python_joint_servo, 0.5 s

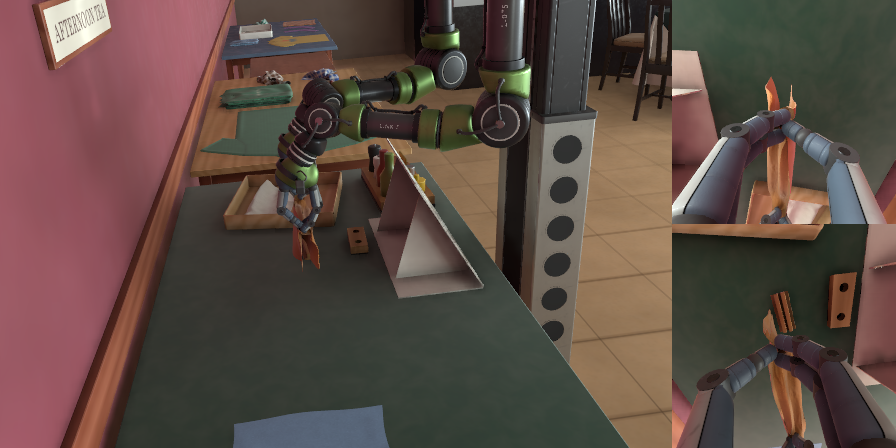R joints -24 -9 103 -20 -60 -147, 441 -93 167, -1 0 -100, -100 6 1, 0, tips 0 -16 143, 12 -2 143, -12 -5 144. L joints -23 -8 103 -14 -57 -157, 451 91 168, -2 0 -100, 100 -6 -2, 0, tips 0 6 143, 12 -2 146, -12 -5 143. Torso joints 840. Base. Camera 478 1332 743, -7 -90 -42, -99 11 -7
right.servo_j([-0.427, -0.165, 1.805, -0.350, -1.040, -2.572])
right.gripper.move(0.000)
right.move_thumb(0.000, -0.016, 0.143)
right.move_index(0.012, -0.002, 0.143)
right.move_middle(-0.012, -0.005, 0.144)
left.servo_j([-0.396, -0.146, 1.789, -0.252, -1.002, -2.737])
left.gripper.move(0.000)
left.move_thumb(0.000, 0.006, 0.143)
left.move_index(0.012, -0.002, 0.146)
left.move_middle(-0.012, -0.005, 0.143)
torso.move(0.840)
base.move(0.000, 0.000, 0.000)

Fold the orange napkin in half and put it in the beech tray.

right.servo_j([-0.428, -0.164, 1.803, -0.351, -1.041, -2.572])
right.move_thumb(0.000, -0.005, 0.138)
right.move_index(0.012, -0.007, 0.140)
right.move_middle(-0.012, -0.014, 0.139)
left.servo_j([-0.394, -0.145, 1.788, -0.251, -1.002, -2.739])
left.move_thumb(0.000, -0.006, 0.137)
left.move_index(0.012, 0.014, 0.138)
left.move_middle(-0.012, -0.001, 0.141)
base.move(0.003, -0.143, -0.003)
